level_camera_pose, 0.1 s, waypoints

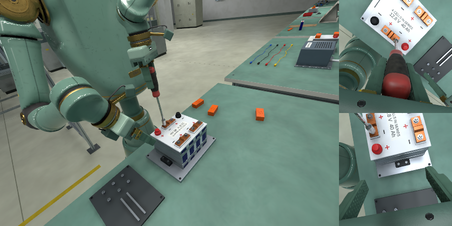R -138 304 346, 34 86 37, 73 0 -68, 94. L -89 198 479, 5 100 -5, -25 -4 -97, 29. Base. Camera 504, -9 57 82, 99 15 0
R466576337534586537573500432094 L478549370505600495475496403029 B500500500

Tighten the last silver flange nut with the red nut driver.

R466576337535586537574500432094 L478549370506600494421501439020
